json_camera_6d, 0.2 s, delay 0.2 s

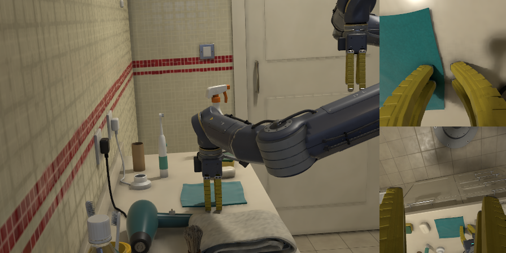R 472 -111 1409, 5 97 22, -25 23 -94, 110. L 66 220 1393, 5 94 33, 1 33 -94, 27. Camera 533, -5 -97 -22
{"right": {"position": [0.472, -0.111, 1.409], "rotation": [0.966, 0.004, -0.257, -0.251, 0.225, -0.941], "gripper": 0.110}, "left": {"position": [0.066, 0.220, 1.393], "rotation": [0.999, -0.054, -0.005, 0.013, 0.329, -0.944], "gripper": 0.027}}

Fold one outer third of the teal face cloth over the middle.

{"right": {"position": [0.472, -0.111, 1.409], "rotation": [0.966, 0.004, -0.257, -0.251, 0.225, -0.941], "gripper": 0.110}, "left": {"position": [0.066, 0.224, 1.396], "rotation": [0.999, -0.053, -0.008, 0.010, 0.338, -0.941], "gripper": 0.000}}
